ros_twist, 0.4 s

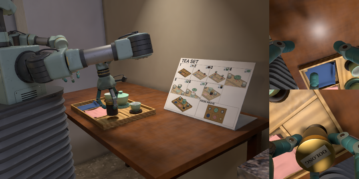R 355 -272 89, 7 -10 -99, -100 -2 -7, 50, tips 0 -31 147, 30 17 147, -28 17 146. L 545 179 158, 16 -7 -98, 97 -15 17, 75, tips 0 45 146, 39 -23 146, -39 -23 146. Base. Camera -536 -987 442, 82 52 -24, 52 -85 -7

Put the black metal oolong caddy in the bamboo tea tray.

right_twist: {linear: {x: -0.007, y: 0.003, z: -0.036}, angular: {x: 0.00, y: 0.00, z: 0.00}}
right_gripper: {position: 0.035}
right_thumb: {thumb_x: 0.000, thumb_y: 0.000, thumb_z: 0.000}
right_index: {index_x: 0.000, index_y: 0.000, index_z: 0.000}
right_middle: {middle_x: 0.000, middle_y: 0.000, middle_z: 0.000}
left_twist: {linear: {x: 0.000, y: 0.000, z: 0.000}, angular: {x: 0.00, y: 0.00, z: 0.00}}
left_gripper: {position: 0.076}
left_thumb: {thumb_x: 0.000, thumb_y: 0.000, thumb_z: 0.000}
left_index: {index_x: 0.000, index_y: 0.000, index_z: 0.000}
left_middle: {middle_x: 0.000, middle_y: 0.000, middle_z: 0.000}
cmd_vel: {linear: {x: 0.000, y: 0.000}, angular: {z: 0.000}}
